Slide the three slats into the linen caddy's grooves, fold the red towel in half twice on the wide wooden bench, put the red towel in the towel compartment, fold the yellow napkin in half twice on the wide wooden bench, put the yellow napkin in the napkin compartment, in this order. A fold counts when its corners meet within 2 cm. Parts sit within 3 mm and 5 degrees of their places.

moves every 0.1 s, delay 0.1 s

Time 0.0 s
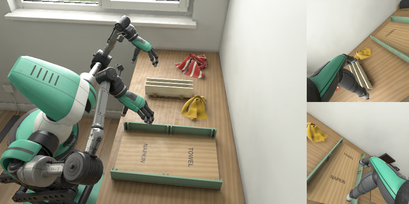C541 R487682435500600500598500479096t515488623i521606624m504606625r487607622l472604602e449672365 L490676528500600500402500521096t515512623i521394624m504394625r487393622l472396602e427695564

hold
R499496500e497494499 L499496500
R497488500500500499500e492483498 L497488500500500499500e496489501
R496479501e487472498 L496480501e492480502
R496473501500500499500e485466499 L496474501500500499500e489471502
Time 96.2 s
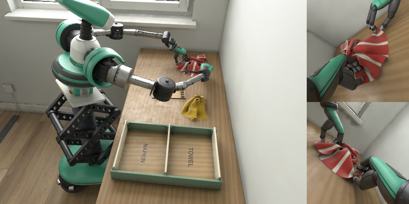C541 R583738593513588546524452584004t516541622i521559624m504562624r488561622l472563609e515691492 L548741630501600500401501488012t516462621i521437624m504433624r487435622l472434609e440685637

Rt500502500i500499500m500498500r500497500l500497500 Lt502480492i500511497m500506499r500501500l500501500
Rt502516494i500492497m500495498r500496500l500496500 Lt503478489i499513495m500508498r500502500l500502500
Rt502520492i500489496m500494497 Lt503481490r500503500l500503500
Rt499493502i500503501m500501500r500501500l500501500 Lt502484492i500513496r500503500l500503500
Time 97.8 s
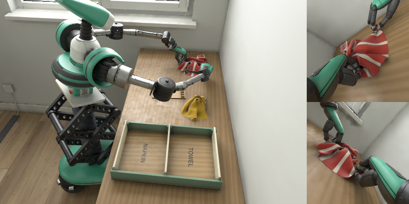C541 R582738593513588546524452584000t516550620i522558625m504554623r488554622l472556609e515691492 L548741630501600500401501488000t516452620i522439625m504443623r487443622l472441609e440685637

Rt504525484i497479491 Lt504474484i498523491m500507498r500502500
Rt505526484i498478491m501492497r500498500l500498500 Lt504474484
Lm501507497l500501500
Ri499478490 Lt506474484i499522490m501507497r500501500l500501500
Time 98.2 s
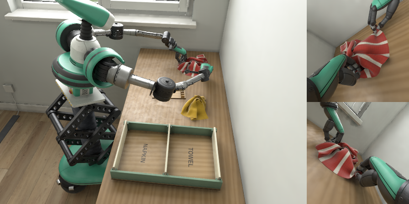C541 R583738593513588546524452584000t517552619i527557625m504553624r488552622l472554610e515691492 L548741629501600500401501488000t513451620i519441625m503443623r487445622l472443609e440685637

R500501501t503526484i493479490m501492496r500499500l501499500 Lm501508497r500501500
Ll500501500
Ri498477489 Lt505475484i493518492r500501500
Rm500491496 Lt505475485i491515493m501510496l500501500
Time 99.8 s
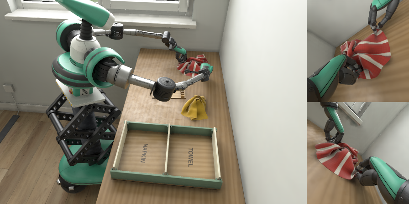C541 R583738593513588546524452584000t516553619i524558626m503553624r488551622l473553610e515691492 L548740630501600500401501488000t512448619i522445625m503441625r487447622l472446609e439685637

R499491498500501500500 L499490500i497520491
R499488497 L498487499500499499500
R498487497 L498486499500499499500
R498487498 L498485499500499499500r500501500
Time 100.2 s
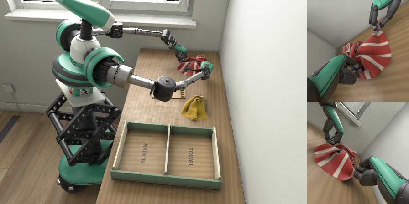C541 R582734592513588546525452584000t516553619i524558626m503553624r488551622l473553610e516688489 L547735630502600500401502486000t512448619i524446625m503440626r487447622l472446609e438683639

R499486498500501500500 L498485498500499499500l500501500
R499487498 L497485499500498499500
R499487498500501500500 L497485500500498498500
R499487498 L498487501
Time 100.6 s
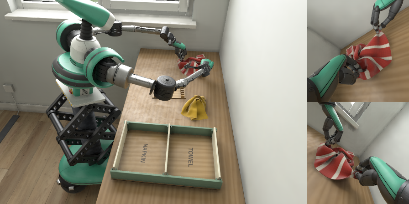C541 R582728591514588546526452584000t516553619i524558626m503553624r488551622l473553610e516685487 L547729629505600501401505484000t512448619i524446625m503440626r487448622l472446609e437681642

R498488498 L498489500500499499500
R498491499 L499492500
R499495499500501500500 L500495500
hold
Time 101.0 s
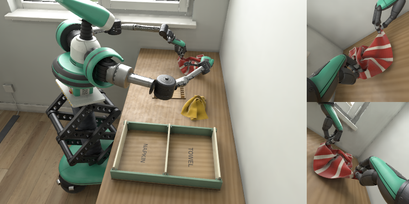C541 R581724591515588546526452584000t516553619i524558626m503553624r488551622l473553610e516683485 L546725629505600501402505483000t512448619i524446625m503440626r487448622l472447609e436680643

L500499500
R500499500
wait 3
R499497499 L498496500500499499500
R498493498500501500500 L497492500
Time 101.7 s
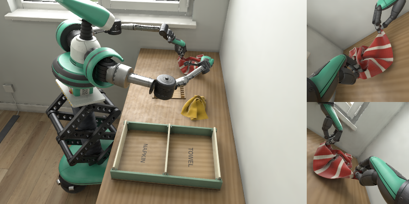C541 R581724591515588546527452584000t516553619i524558626m503553624r488551622l473553610e516682485 L546725629506600501402506483000t512448619i524446625m503440626r487448622l472447609e436680643

R496486497500503501500 L495485499501498498500e495491507
R494481496499504501500e499480490 L492480499501497497500
R493476494499504500500 L489475500501497496500
R492472493499504500500 L488471500501496496500
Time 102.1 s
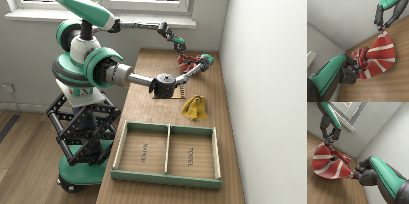C541 R579716589516588544531453582000t516553619i524558626m503553624r488551622l473553610e515675481 L543717629510599502403510479000t512448619i524446625m503440626r487448622l472447609e432676647

R491472493498505501500 L487470501501496496500
R491471493499505501500 L487470501501496496500
R491471493499505501500 L487471500501496496500
R491471493499505501500e494481490 L487469499501496496500
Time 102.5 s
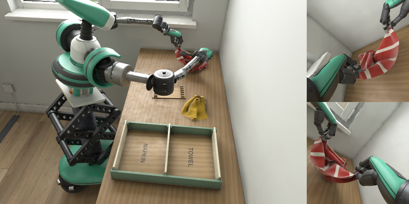C541 R576705586518589542537454581000t516553619i524558626m503553624r488551622l473553610e513667475 L539706630516599505405516474000t512447619i524446625m503440626r487448622l472447609e427672652

R492470493499505500500 L487470499501496496500
R492470493498505500500 L487470499501495496500
R490472493498505501500 L486472499501495496500e492487506
R489471494499506501500 L486471500501496497500
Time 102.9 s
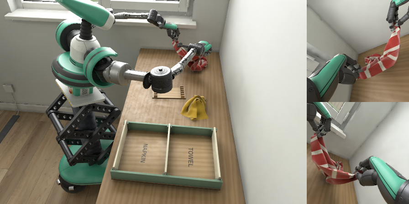C541 R572691582521590538544456578000t516553619i524558626m503553624r488551622l473553610e510661471 L532691629523597508409524467000t512447619i524446625m503440626r487448622l472447609e423666654

R489471494499506501500e494490493 L486472499501496497500
R489470493499505501500 L485471498502495497500
R488471493499505501500 L484472497502495497500
R489472493499505501500 L485474497501496497500
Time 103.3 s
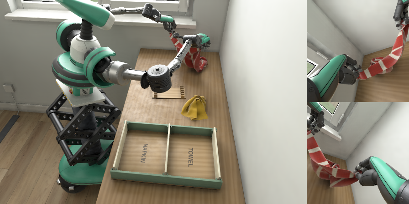C541 R567679579523591535551458575000t516553619i524558626m503553624r488551622l473553610e508658468 L526679628527596512412529462000t512447619i524446625m503440626r487448622l472447609e420661656

R490471493499505500500 L485472498501496497500
R490472493499505500500 L484473497501495498500
R488473493499505501500 L483472496501495498500
R488472492499505501500 L483472497502495498500
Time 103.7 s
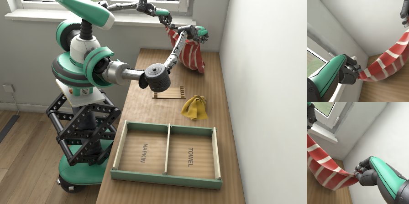C541 R563667576525591532557459571000t516553619i524558626m503553624r488551622l473553610e507655467 L519667627530594515416533456000t512447619i524446625m503440626r487448622l472447609e417656656

R488473493499505501500e496489499 L484472497502495497500e495484499
R489473494499505501500 L484474497501495497500
R490475494499505501500 L485477497501496498500
R492478495499504500500 L487479497501496499500
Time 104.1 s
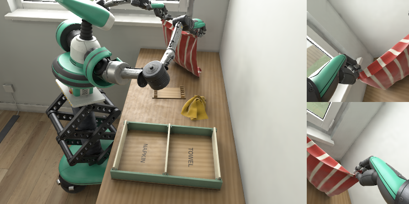C541 R558655573526592530563460567000t516553619i524558626m503553624r488551622l473553610e505651466 L513656626533592519421538451000t512447619i524446625m503440626r487448622l472447609e415651656

R494486496499503500500 L491485498501497499500
R496491497 L495491498
L498495500
hold
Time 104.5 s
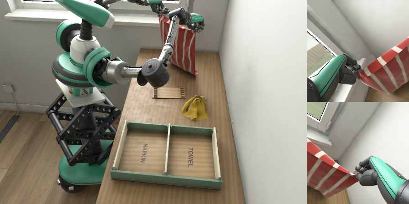C541 R556651572527592528564461566000t516553619i524558626m503553624r488551622l473553610e505650467 L510651625533592521423539450000t512447619i524446625m503440626r487448622l472447609e415648655

hold
hold
hold
hold
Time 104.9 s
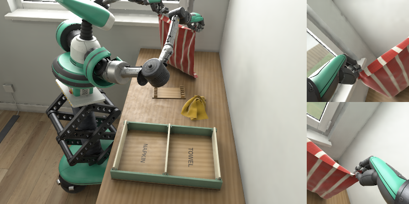C541 R556651572527592528564461566000t516553619i524558626m503553624r488551622l473553610e505650467 L510651626533592521423539450000t512447619i524446625m503440626r487448622l472447609e415648655

R500499499
hold
hold
hold
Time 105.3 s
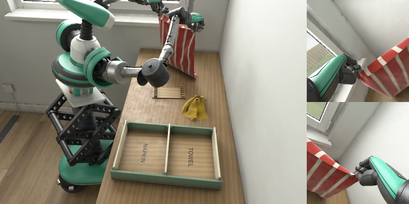C541 R556651571527592528564461566000t516553619i524558626m503553624r488551622l473553610e505650467 L510651626533592521423539450000t512447619i524446625m503440626r487448622l472447609e415648655

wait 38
R500498499 L499498499
R501495499 L499495499
R501488498 L498491498
R502483497501499499500 L498488497
R503479496 L497485496
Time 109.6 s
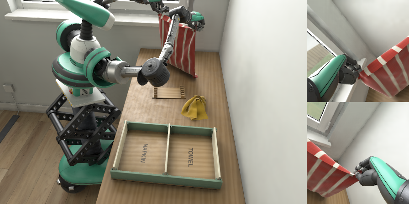C541 R557647571527592529564460566000t516553619i524558626m503553624r488551622l473553610e505649467 L510648625533592521423539450000t512447619i524446625m503440626r487448622l472447609e415647654

R503477496501498499500 L497483495500501500500
R503476496501498498500e498491502 L498482495
R503477495 L498482496500501501500
R503479495501499499500 L498480495
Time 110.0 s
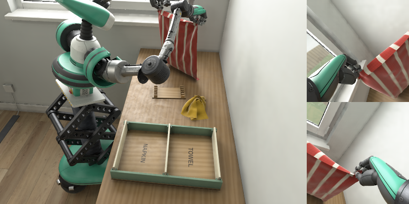C541 R558638570528591531562458567000t516553619i524558626m503553624r488551622l473553610e504645469 L509642623533592521422539451000t512447619i524446625m503440626r487448622l472447609e417643652

R503484495501499499500 L498480494
R503488494501499499500 L497481490499501501500
R504492492501499498500 L495482486e502487491
R504494490501499498500 L494486482500502501500
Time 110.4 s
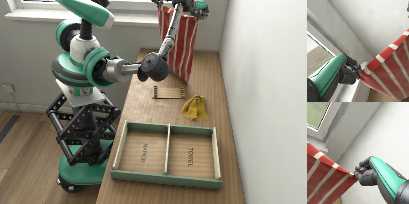C541 R560632568529590533559456568000t516553619i524558626m503553624r488551622l473553610e504645469 L508633618532593519421537451000t512447619i524446625m503440626r487448622l472447609e418638648

R504496489502498499500 L493491479500502501500
R505499489502498499500 L493497477499502501500
R506501490501499498500 L493500477499502501500
R505502491501499499500 L494501479500502501500
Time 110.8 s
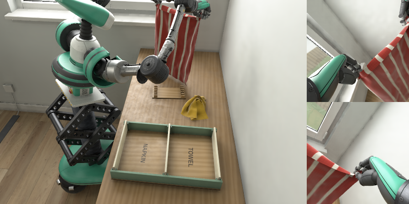C541 R561631564529589536557454568000t516553619i524558626m503553624r488551622l473553610e504647466 L506631609531593517419536453000t512447619i524446625m503440626r487448622l472447609e421636645

R504501492501498499500 L495500482
R503501493 L496500486
R502500495 L497500491500501501500
R501500498 L498500496
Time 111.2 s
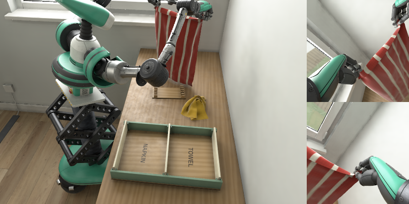C541 R563631561530588537555453569000t516553619i524558626m503552624r488551622l473553610e503649465 L504631602530594517418535455000t512447619i524446625m503440626r487448622l472447609e422635643

hold
hold
hold
hold
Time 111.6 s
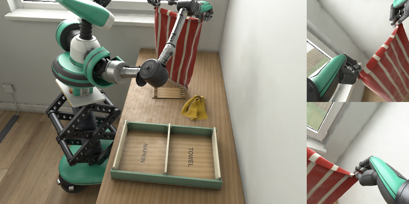C541 R563631561530588537555453569000t516553619i524558626m503552624r488551622l473553610e503649465 L504631602530594517418535455000t512447619i524446625m503440626r487448622l472447609e423634642

hold
hold
hold
hold
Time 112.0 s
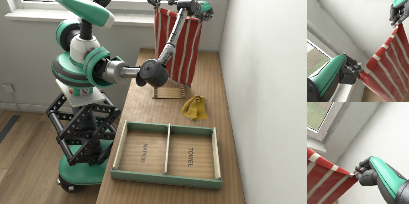C541 R563631561530588537555453569000t516553619i524558626m503552624r488551622l473553610e503649465 L504631602530594517418535455000t512447619i524446625m503440626r487448622l472447609e423634642

hold
hold
hold
hold
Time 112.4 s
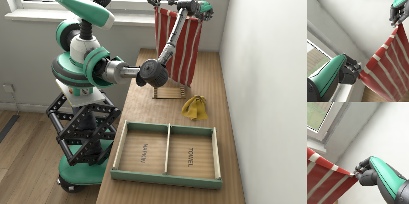C541 R563631561530588537555453569000t516553619i524558626m503552624r488551622l473553610e503649465 L504631602530594517418535455000t512447619i524446625m503440626r487448622l472447609e423634642

hold
hold
hold
hold
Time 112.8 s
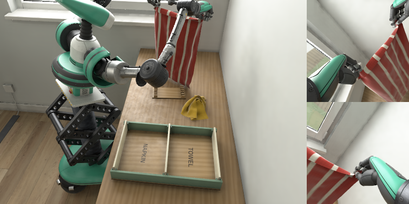C541 R563631561530588537555453569000t516553619i524558626m503552624r488551622l473553610e503649465 L504631602530594517418535455000t512447619i524446625m503440626r487448622l472447609e423634642

hold
hold
hold
hold
hold
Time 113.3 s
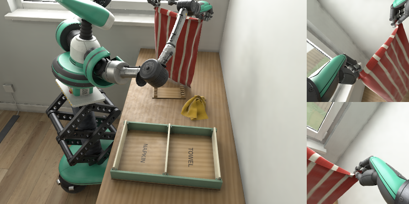C541 R563631561530588537555453569000t516553619i524558626m503552624r488551622l473553610e503649465 L504631602530594517418535455000t512447619i524446625m503440626r487448622l472447609e423634642

hold
hold
hold
hold
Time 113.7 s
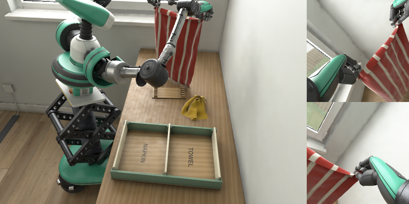C541 R563631561530588537555453569000t516553619i524558626m503552624r488551622l473553610e503649465 L504631602530594517418535455000t512447619i524446625m503440626r487448622l472447609e423634642

hold
hold
hold
hold
hold
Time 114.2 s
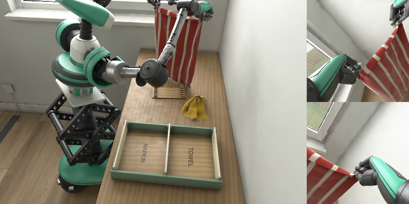C541 R563631561530588537555453569000t516553619i524558626m503552624r488551622l473553610e503649465 L504631602530594517418535455000t512447619i524446625m503440626r487448622l472447609e423634642

hold
hold
hold
hold
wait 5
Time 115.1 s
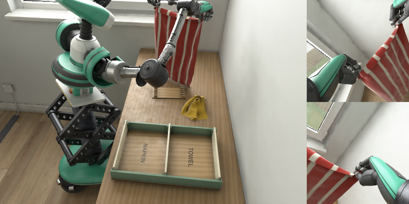C541 R563631561530588537555453569000t516553619i524558626m503552624r488551622l473553610e503649465 L504631602530594517418535455000t512447619i524446625m503440626r487448622l472447609e423634642

hold
R501501501 L500501502
R502503503 L501503504500500499500
R505506506 L503506507
R507509509 L506508509500499499500
R509511511 L507511512501499499500
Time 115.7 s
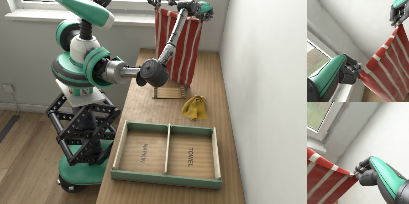C541 R564634563530588537555453569000t516553619i524558626m503553624r488551622l473553610e504649466 L506634604531593517418536455000t512447619i524446625m503440626r487448622l472447609e422636644

R510513512 L508513514501499498500
R511513513 L509514514501499498500e495507508
R511514513e503499506 L509513514501499498500
R511514512 L509513513501499498500
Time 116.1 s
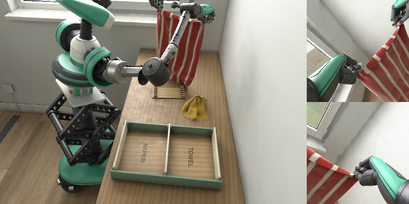C541 R569640569529588537555453569000t516553619i524558626m503552624r488551622l473553610e506649469 L510639610533592519420538454000t512447619i524446625m503440626r487448622l472447609e421640647

R510513511501500499500 L508513512501499498500
R510516512 L507515512502498498500
R510516512 L508515512502498497500
R509516511 L508516512501499497500
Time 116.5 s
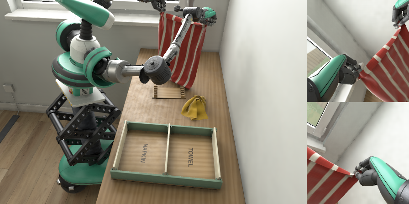C541 R572645574530588538555452569000t516553619i524558626m503552624r488551622l473553610e508649472 L513644614535591521422541453000t512447619i524446625m503440626r487448622l472447609e420643650

R508516511501500499500 L507517512501499497500
R508516511 L507516512502499497500
R508515510 L507514512502499498500
R508514509 L507513510502499498500
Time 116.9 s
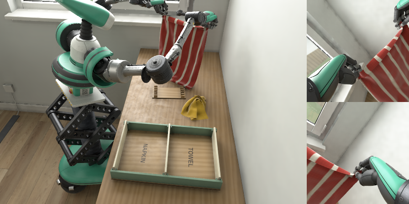C541 R575651579530587538554451568000t516553619i524558626m503553624r488551622l473553610e509651474 L517651620539589524424546453000t512447619i524446625m503440626r487448622l472447609e420648652

R507513508501501499500 L505512509501499498500
R505509506e501499503 L503508507501499498500
R502505504 L502505505
hold
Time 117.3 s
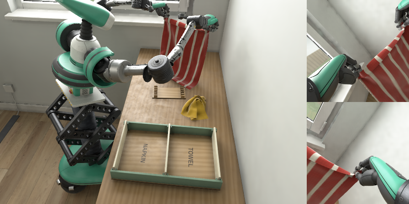C541 R578656582531587539555450568000t516553619i524558626m503553624r488551622l473553610e510651476 L519656623541588526426548453000t512447619i524446625m503440626r487448622l472447609e419650653

R501501500
hold
hold
hold
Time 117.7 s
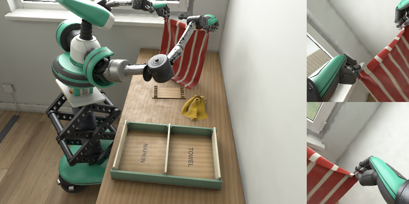C541 R578656582531587539555450568000t516553619i524558626m503553624r488551622l473553610e510651476 L520656623541588526426548453000t512447619i524446625m503440626r487448622l472447609e419650653

hold
R500500499
hold
hold
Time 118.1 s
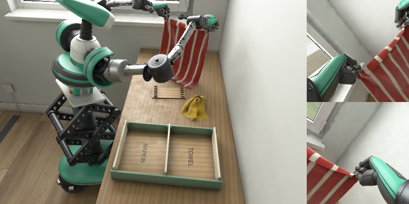C541 R578656582531587539554450568000t516553619i524558626m503553624r488551622l473553610e510651476 L519656623541588526426548453000t512447619i524446625m503440626r487448622l472447609e419650653

hold
R501499500 L500498502
R501496501 L500496502
R502493503 L501492504
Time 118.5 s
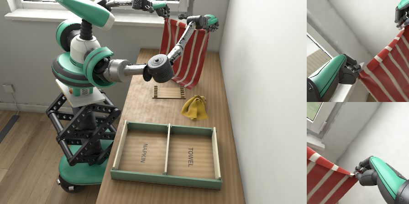C541 R578656583531587539554450568000t516553619i524558626m503553624r488551622l473553610e510650477 L520655624541588526426548453000t512447619i524446625m503440626r487448622l472447609e419650653

R504490504 L503489505499500501500
R505487505 L504486507
R506485506 L504484508499500501500e500491496
R506484507 L504484508499500502500
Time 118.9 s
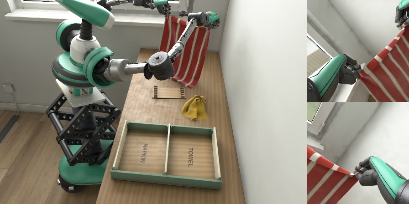C541 R580651585531587539555450568000t516553619i524558626m503553624r488551622l473553610e511648481 L521651626540588525426547452000t512447619i524446625m503440626r487448622l472447609e420648652

R506484506 L504484508
R505486505 L504486507499500501500
R505488505 L504487507
R504492503 L503490505
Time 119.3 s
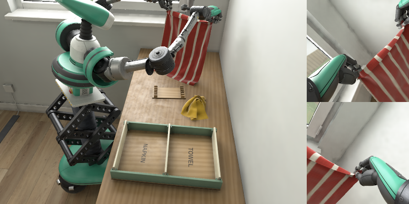C541 R582645588531587539554450568000t516553619i524558626m503552624r488551622l473553610e512645486 L523645629537590524425544451000t512447619i524446625m503440626r487448622l472447609e421645650

R503496502 L501494503500500500500
R502498500
hold
hold
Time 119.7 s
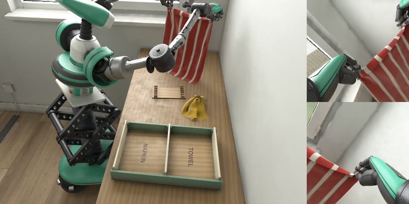C541 R583643589531587539555450568000t516553619i524558626m503552624r488551622l473553609e512645487 L524643630537590523425544451000t512447619i524446625m503440626r487448622l472447609e421645650

L499499501
hold
hold
L499499500
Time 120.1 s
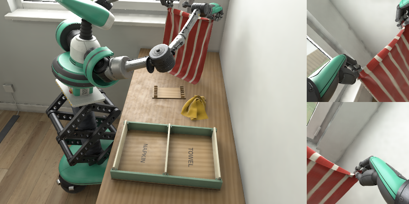C541 R583643589531587539554450568000t516553619i524558626m503552624r488551622l473553610e512645487 L524643630537590523425544451000t512447619i524446625m503440626r487448622l472447609e421645650

hold
R501500500 L500500501
R502502501 L500502502
R504505503 L501505504501500500500
R506508506 L504508508501499499500
R507511509501500499500 L507512512502499498500
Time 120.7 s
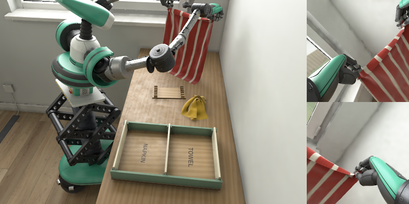C541 R583645590531587539554450568000t516553619i524558626m503552624r488551622l473553610e512645489 L525644631538589524425545452000t512447619i524446625m503440626r487448622l472447609e421646650

R508514511 L508515514502499497500
R509517512501500499500 L508516515502499497500
R509516512 L509516515502499497500
R509517512501501499500e502501510 L509516514502499497500
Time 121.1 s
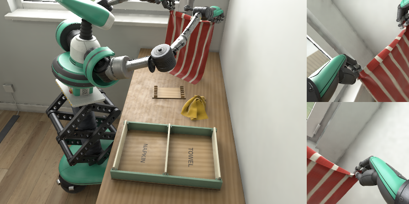C541 R587651595531586540554449567000t516553620i524558626m503552624r488551622l473553610e514648493 L529650637540587527427549452000t512447619i524446625m503440626r487448622l472447609e421651652

R510516512 L508517513502498496500e498507504
R510516513501500498500 L508518513502498497500
R510516513 L508515514502499497500
R510519512501500499500 L507517515502499497500
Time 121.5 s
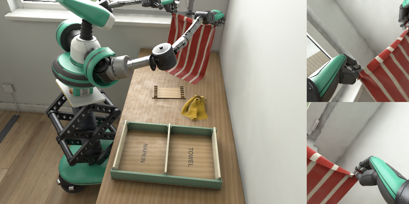C541 R591658601533585541553447566000t516553620i524558626m503552624r488551622l473553610e515649498 L533657643544585531431553452000t512447619i524446625m503440626r487448622l472447609e421654654

R509519512 L507517514502499497500
R508520511501501499500 L506519512502498497500
R507521509 L505520510502498497500
R506521508501500499500 L504520509502498497500
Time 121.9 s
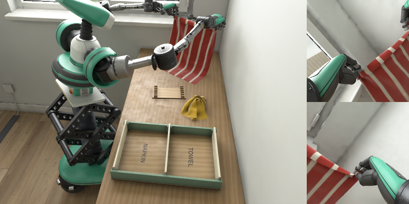C541 R594666606533584542553446566000t516553620i524558626m503552624r488551622l473553610e516653503 L536665648546582534434557452000t512447619i524446625m503440626r487448622l472447609e421659655

R506521507502500498500 L504521508502499497500
R506522506 L504522507502499497500e498509503
R504522505 L503523506502498497500
R503523504 L502523505502498497500
